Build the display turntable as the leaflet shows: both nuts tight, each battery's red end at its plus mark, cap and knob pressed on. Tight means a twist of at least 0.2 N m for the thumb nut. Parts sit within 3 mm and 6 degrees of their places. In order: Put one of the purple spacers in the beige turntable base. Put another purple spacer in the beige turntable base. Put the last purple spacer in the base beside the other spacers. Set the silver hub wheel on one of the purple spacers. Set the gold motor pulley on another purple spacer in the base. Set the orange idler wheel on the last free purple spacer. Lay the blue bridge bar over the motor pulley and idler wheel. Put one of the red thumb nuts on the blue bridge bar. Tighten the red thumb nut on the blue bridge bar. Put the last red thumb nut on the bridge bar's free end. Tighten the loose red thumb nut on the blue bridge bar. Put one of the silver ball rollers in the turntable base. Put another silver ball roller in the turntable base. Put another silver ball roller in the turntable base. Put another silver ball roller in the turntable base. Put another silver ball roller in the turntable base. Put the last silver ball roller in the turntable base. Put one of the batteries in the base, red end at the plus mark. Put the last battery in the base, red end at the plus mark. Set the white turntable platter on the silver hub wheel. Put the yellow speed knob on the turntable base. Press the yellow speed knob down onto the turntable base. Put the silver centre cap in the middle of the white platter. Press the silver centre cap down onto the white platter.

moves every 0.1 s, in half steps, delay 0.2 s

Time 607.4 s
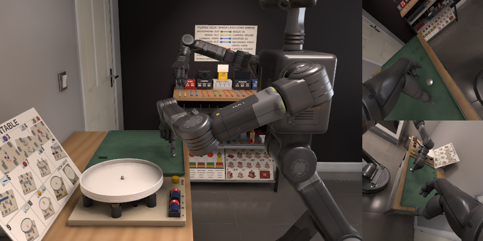C516 R501559643500600500467499406036t515521624i524572625m506572625r490540566l479539560e576531652 L489613558501600498501498400069t515511623i516398625m506456578r490459566l479461559e511565460

hold
Lt500495501i500501500
L502500498t500488501i500506500
L502502498t500485501i500510500
L502506498t500487497i500508499
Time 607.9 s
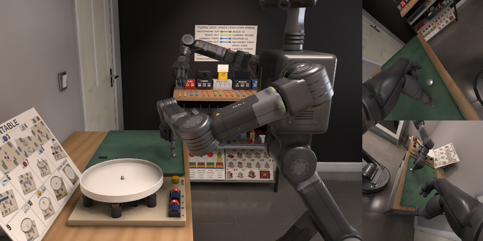C516 R501559643500600500467499406036t515521624i524572625m506572625r490540566l479539560e576531652 L489613558501600498501498400062t515507624i515402626m506456574r490459566l479461559e511565460

L502510498t500489490i500509490
L502512498t501488483i500511483
L500512498t501491486i501510484
L500514500t500492493i501507493
L502514500t500497499i500501501m500500499r500500499l500500499
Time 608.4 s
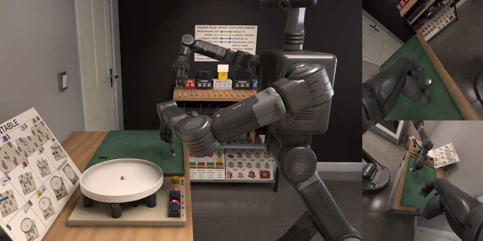C516 R501559643500600500467500406036t515521624i524572625m506572625r490540566l479539560e576531652 L489616558501600498501498400031t516485609i516421610m506456574r490459566l479461559e512567460

L504512499t500499499i500501499m500500499r499500500l500500501
L504510499t501497499i501502498m501500500l500500501
L502508500m500500501
L502506498t500500499
L502504498t500499499i500503499m500500498r500500498l500500498
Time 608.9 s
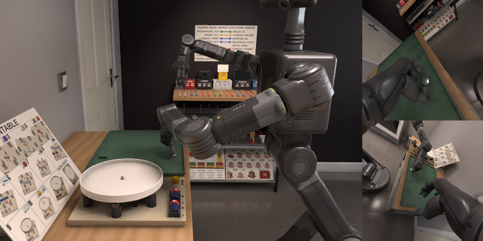C516 R501559643500600500467499406036t515521624i524572625m506572625r490540566l479539560e576531652 L489620558501600498501498400024t517480607i517425607m507456574r490460566l479461560e512568461

Lt500499500i500502500m500500499r501500500l500500499
Lt500499500i500502500r501500499
Lt500502501i500500501m500500501r500500501
Lt500501500i500499500
Lt500499500
Lt500499500
hold
L502500498
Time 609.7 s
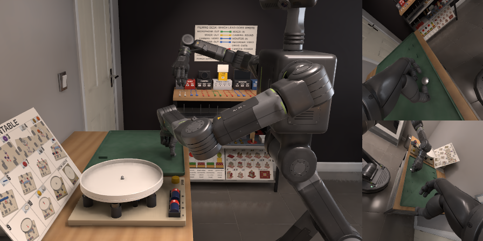C516 R501559643500600500467499406036t515521624i524572625m506572625r490540566l479539560e576531652 L489620558501600498501498400023t516479606i517427607m506456574r490460566l478461559e513569461

L502502498
L499506496
L499506496
L500508498
L500508498
L502508498
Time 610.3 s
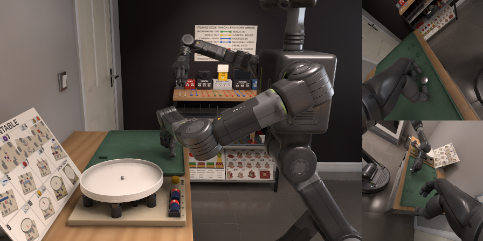C516 R501559643500600500467499406036t515521624i524572625m506572625r490540566l479539560e576531652 L489622558501600498501498400023t516479607i517426607m506456574r490460566l478461559e513570461

L502508500
L502508500
L502506500
L504504499
L504502499e498496502
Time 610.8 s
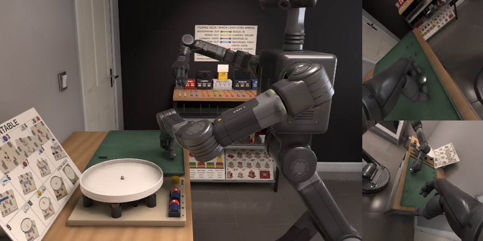C516 R501559643500600500467499406036t515521624i524572625m506572625r490540566l479539560e576531652 L489624558501600498501498400023t516479607i517426607m506456574r490460566l478461559e514571462

hold
Li500500501
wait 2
Lt501496500i500503501
L499500496t501495500i500505501
hold
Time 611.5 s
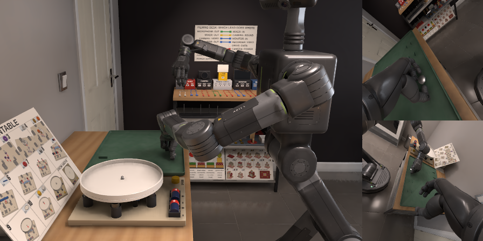C516 R501559643500600500467499406036t515521624i524572625m506572625r490540566l479539560e576531652 L489625558501600498501498400022t516479607i517427607m506456574r490460566l478461559e514570462

Lt500497500i501505500
Li501505500
L501500496t500498500i500505500
Lt500498500i500504501
Lt500497500i500504501
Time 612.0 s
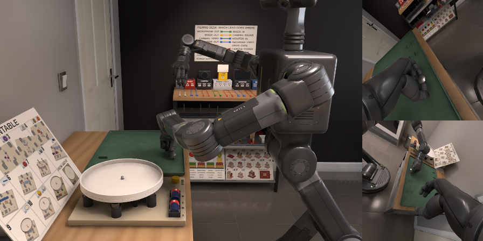C516 R501559643500600500467500406036t515521624i524572625m506572625r490540566l479539560e576531652 L489625558501600498501498400012t517473607i518435607m506456574r490460566l478461559e514570462

Lt500500499i500501499
Lt500498498i500503498m500500497r500500497l501500498
hold
Lt501496499i501504499m500500497r500500497l501500497
Lm500500497r500500497
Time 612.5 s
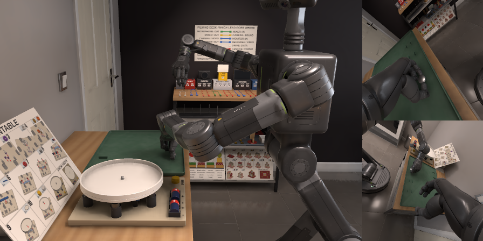C516 R501559643500600500467499406036t515521624i524572625m506572625r490540566l479539560e576531652 L489625558501600498501498400010t517472606i518437607m506456572r490460564l479461558e514570462

Lm500500497l500500498
Lm500500497r500500497l500500498
hold
L502494498t499498499m500500497r500499498l500499498
L502486498
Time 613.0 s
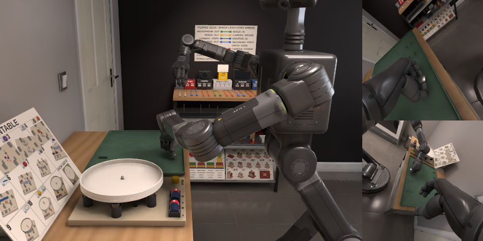C516 R501559642500600500467500406036t515521624i524572625m506572625r490540566l479539560e576531652 L489625558501600498501498400009t518471606i518437607m506456567r490460560l479461554e514570462

L500480498
L500480498m500499499r500499498l500499499
L500478498
L500478500
L500480500
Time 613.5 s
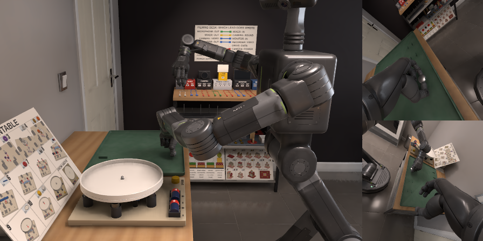C516 R501559643500600500467499406036t515521624i524572625m506572625r490540566l479539560e576531652 L489621558501600498501498400009t518471606i518437608m506456565r490458558l478459552e513569461

L502484500
hold
L500494498
hold
hold
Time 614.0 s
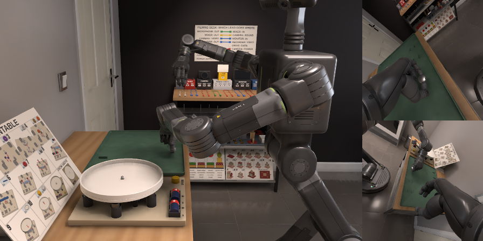C516 R501559643500600500467499406036t515521624i524572625m506572625r490540566l479539560e576531652 L489618558501600498501498400010t518471606i518437608m506455565r490458557l478459552e512567461

hold
L501490492
L499478486
L498462478
L496450470
L491446461
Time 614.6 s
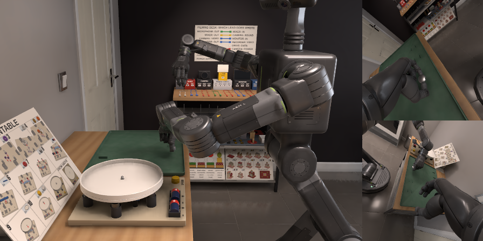C516 R501559643500600500467499406036t515521624i524572625m506572625r490540566l479539560e576531652 L488614556501600498501498400010t518471606i518437608m506455565r490458557l478459552e511566458

L485450450
L476456439
L469462431e497476450
L464468427
L461470422
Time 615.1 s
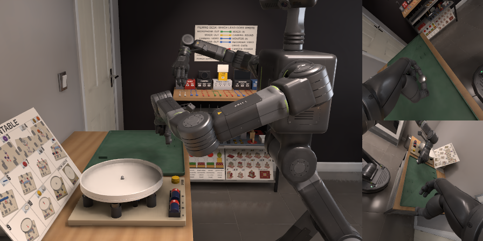C516 R501559642500600500467499406036t515521624i524572625m506572625r490540566l479539560e576531652 L483602543501600498501498400009t518471606i518437608m506455565r490458557l478459552e510560447

L459470424
L460468426
L462476428
L461482424
L465490421e511486459
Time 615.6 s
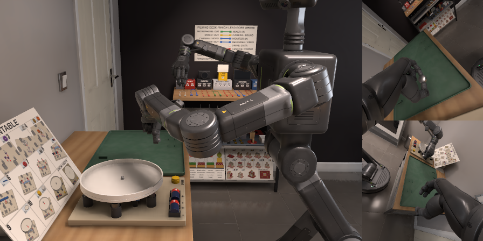C516 R500559643500600500467499406036t515521624i524572625m506572625r490540566l479539560e576531652 L472595523501600498501498400009t518471606i518437608m506455565r490458557l478459552e511556435

L469494418
L472496418
L475496419
L473498420
L471498422
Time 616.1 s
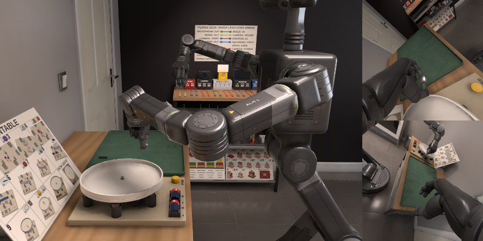C516 R500559642500600500467499406036t515521624i524572625m506572625r490540566l479539560e576531652 L464594503501600498501498400009t518471606i518437608m506455565r490458557l478459552e515554425

L471502422
L471504422
L473504422
L478502425e509488480
L481502432
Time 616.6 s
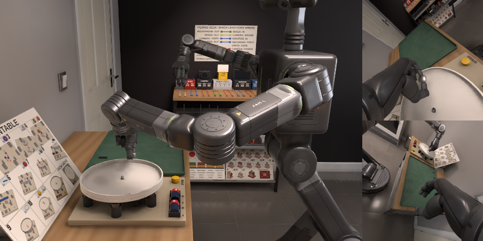C516 R500559642500600500467499406036t515521624i524572625m506572625r490540566l479539560e576531652 L456595483501600498501498400009t518471606i518437608m506455565r490458557l478459552e517553419

L486502446
L491506461
L493512473
L495514483
L497514486
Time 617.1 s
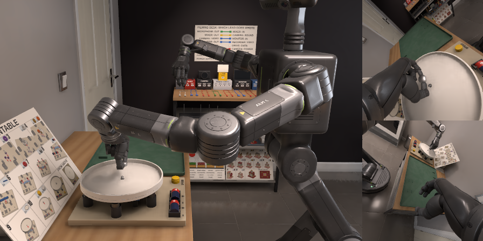C516 R501559643500600500467500406036t515521624i524572625m506572625r490540566l479539560e576531652 L452597470501600498501498400009t518471606i518437608m506455565r490458557l478459552e519552416

L500510490
L501506492
L501502496
hold
hold
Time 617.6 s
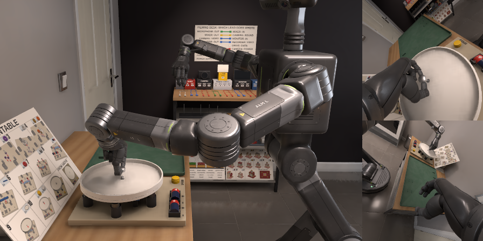C516 R500559642500600500467499406036t515521624i524572625m506572625r490540566l479539560e576531652 L451600468501600498501498400009t518471606i518437608m506455565r490458557l478459552e519553417

hold
L502500498
L502502498
L502504498
L502504500
L502504500
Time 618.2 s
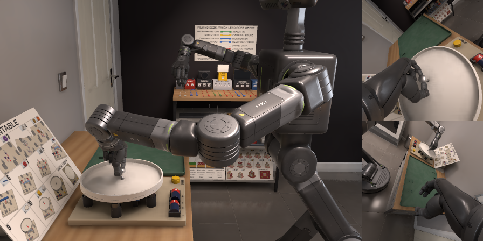C516 R500559643500600500467500406036t515521624i524572625m506572625r490540566l479539560e576531652 L451600468501600498501498400009t518471606i518437608m506455565r490458557l478459552e519553417

L504506499
L504506499
L502504498
L502504498
L502504498
